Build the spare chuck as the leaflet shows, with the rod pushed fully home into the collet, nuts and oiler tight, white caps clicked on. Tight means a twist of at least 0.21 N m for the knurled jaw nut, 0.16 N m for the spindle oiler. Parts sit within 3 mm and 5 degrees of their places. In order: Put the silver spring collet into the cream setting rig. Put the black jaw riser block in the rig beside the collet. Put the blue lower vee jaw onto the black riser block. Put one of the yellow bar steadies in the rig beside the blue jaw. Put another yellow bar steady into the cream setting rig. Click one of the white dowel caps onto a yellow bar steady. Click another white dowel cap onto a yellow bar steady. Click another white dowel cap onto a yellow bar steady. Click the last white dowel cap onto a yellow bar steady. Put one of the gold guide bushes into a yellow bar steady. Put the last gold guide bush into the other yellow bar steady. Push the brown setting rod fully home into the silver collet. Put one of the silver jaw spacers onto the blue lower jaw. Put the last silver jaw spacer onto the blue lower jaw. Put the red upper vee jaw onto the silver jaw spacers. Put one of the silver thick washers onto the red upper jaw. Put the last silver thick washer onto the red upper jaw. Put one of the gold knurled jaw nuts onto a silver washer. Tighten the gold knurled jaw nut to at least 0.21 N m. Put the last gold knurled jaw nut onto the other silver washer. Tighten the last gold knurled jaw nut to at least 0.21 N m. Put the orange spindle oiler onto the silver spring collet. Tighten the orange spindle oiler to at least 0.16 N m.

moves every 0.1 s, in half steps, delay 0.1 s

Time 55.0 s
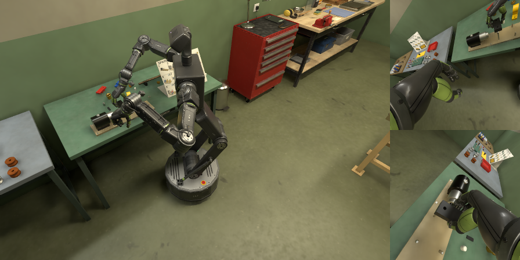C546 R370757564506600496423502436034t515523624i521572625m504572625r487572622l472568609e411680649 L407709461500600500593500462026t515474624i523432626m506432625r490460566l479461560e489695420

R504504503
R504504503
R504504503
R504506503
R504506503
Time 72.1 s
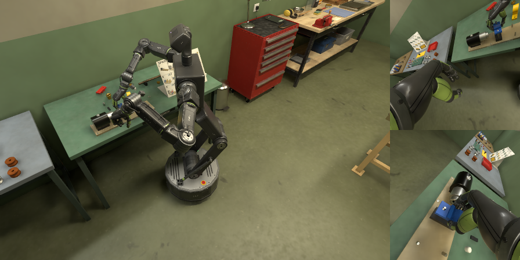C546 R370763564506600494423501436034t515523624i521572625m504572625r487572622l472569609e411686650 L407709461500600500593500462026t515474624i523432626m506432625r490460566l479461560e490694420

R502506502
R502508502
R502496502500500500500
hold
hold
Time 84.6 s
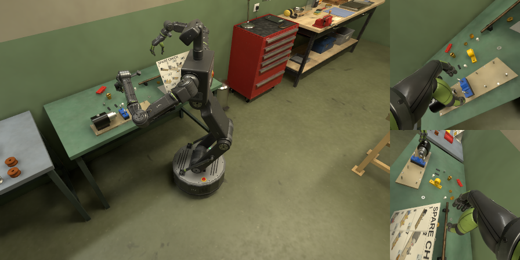C546 R430711668500600500405500468047t515516624i521578625m504578625r488578621l472580609e519684704 L382734568500600499558499419068t514495624i523412626m506412625r490460566l479461560e425716485

L475546591502510502500
L475550591502510502500
L473552589502510500500
L473552589502510500500
L475552589502510502500
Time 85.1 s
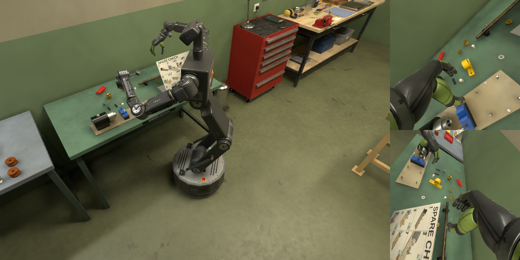C546 R430711668500600500405500468047t515516624i521578625m504578625r488578621l472580609e519684704 L375748594501600499550499413068t514495624i523412626m506412625r490460566l479461560e420721508

L475552589502510502500
L475552589502510502500
L475548580502510502500
L480540565500508502500
L488524541500504502500
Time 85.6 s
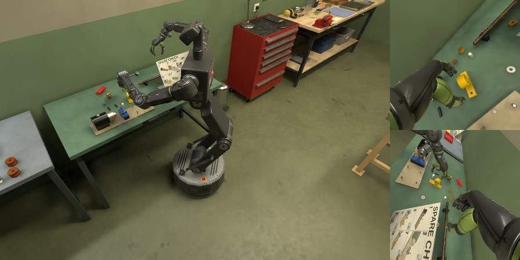C546 R430711668500600500405500468047t515516624i521578625m504578625r488578621l472580609e519684704 L369762617500600499541499409068t514495624i523412626m506412625r490460566l479461560e420720533

L495510515
hold
hold
hold
hold
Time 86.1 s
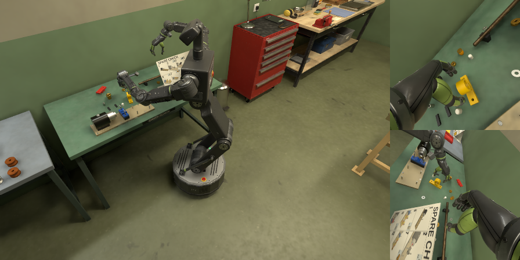C546 R430710667500600500405500468047t515516624i521578625m504578625r488578621l472580609e519684704 L368764619500600499541500409068t514495624i523412626m506412625r490460566l479461560e421720536

hold
L500522500502502500500
L498548498
L498554498502502500500
L500542498e504504509
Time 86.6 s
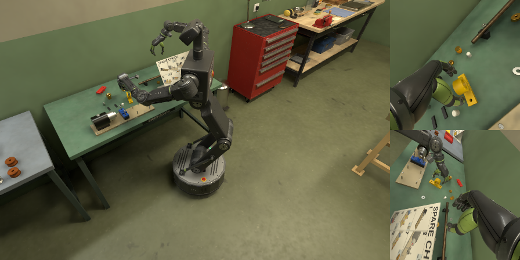C546 R430711668500600500405500468047t515516624i521578625m504578625r488578621l472580609e519684704 L367772620500600500540500408068t514495624i523412626m506412625r490460566l479461560e423723538

L502522498500500500500e499494506
L501504496
hold
Lt501495500i500503500m500505500
hold
Lt500495500i500503500m500505500
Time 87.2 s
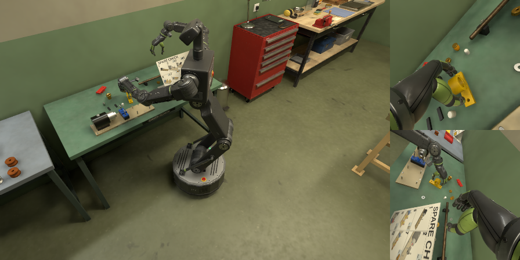C546 R430711668500600500405500468047t515516624i521578625m504578625r488578621l472580609e519684704 L367775620500600500540500408064t515492624i523413626m506414625r490460566l479461560e422722538

Lt500495500i500503500m500505500
Li500503500m500505500
Lt500496500i500504500m500505500
Lt500496500i500504500m500505500
Lt500496500i500504500m500505500
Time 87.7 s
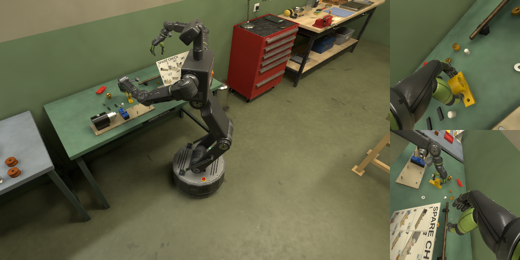C546 R430711668500600500405500468047t515516624i521578625m504578625r488578621l472580609e519684704 L367775620500600500540500408051t515486624i523418626m506422625r490460566l479461560e422722538

Lt500496500i500505500m500502500
Lt500501500i500505500m500499500
Li500506500
Lt500499500i500501500m500501500
Lt500489499i500505499m500506499r500500499l500500499
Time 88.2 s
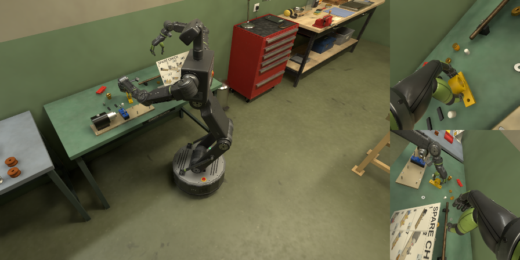C546 R430711668500600500405500468047t515516624i521578625m504578625r488578621l472580609e519684704 L367775620500600500540500408047t515485624i523425626m506422626r490460566l479461560e422722538

Lt501479496i499509498m500511497r500500497l501500497
Lt502473494i499513497m499513496
Li499513497r500500497l501499497
Lt502474493i499514497m499513496r500500497
Lr500500497l500500498
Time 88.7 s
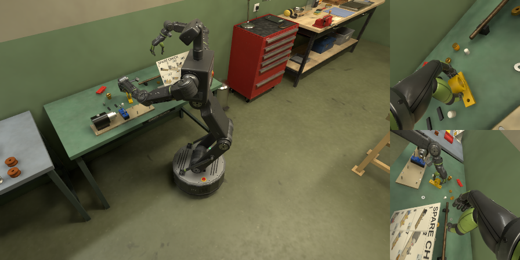C546 R430711668500600500405500468047t515516624i521578625m504578625r488578621l472580609e519684704 L367775620500600500540500408042t515482624i523426625m506425625r490460562l479460556e422722538

Lr500500497l500500498
hold
Lt502474494r500499497l500499498
hold
hold
L503468495r499499498l500499498
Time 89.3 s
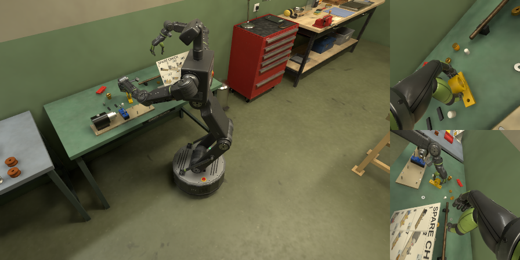C546 R430711668500600500405500468047t515516624i521578625m504578625r488578621l472580609e519684704 L367775620500600500540500408042t515482624i523426625m506425625r490459558l479459552e422722538

L506442489
L517438462500494500500
L532450435500488500500r500498499
L539464417500486500500
L540472413500486500500
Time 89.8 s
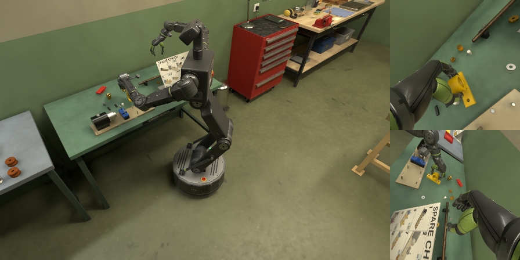C546 R430710667500600500405500468047t515516624i521578625m504578625r488578621l472580609e519684704 L374762606500600501547501412042t515482624i523426625m506425625r490457555l478458551e420723520

L540482413498486500500
L540490415498484498500
L542498414500484498500
L541504417500486498500e527508417
L533506428500488500500e523502432
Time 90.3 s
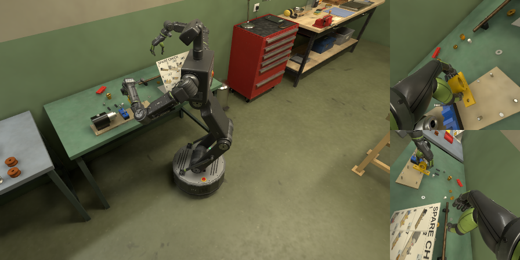C546 R430711668500600500405500468047t515516624i521578625m504578625r488578621l472580609e519684704 L383761585500600500558501419042t515482624i524426625m506425625r490457555l478458551e426727495

L526504446500490500500
L515500471
hold
R502498500
hold
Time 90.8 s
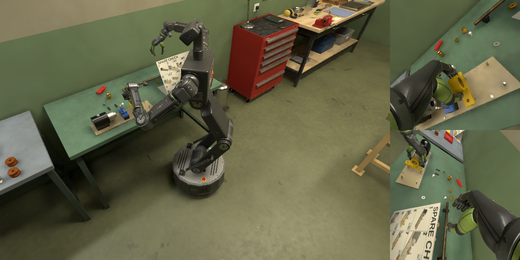C546 R430711668500600500405500468047t515516624i521578625m504578625r488578621l472580609e519684704 L386762578500600500562501421042t515482624i524426625m506425625r490457555l478458551e429728488

hold
hold
hold
hold
L502498498
L501500496
